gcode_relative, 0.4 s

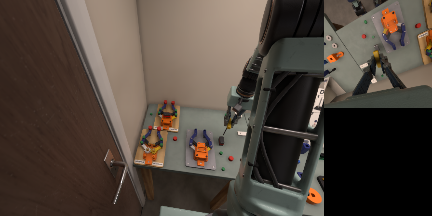R 484 -99 970, 0 0 -100, 18 98 0, 14. Base. Camera -1 146 1537, 68 10 -73, 14 -99 0

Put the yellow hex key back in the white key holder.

G91 G1 X17.8 Y-11.9 Z1.1 A0.1 B0.2 C16.5 S0.0
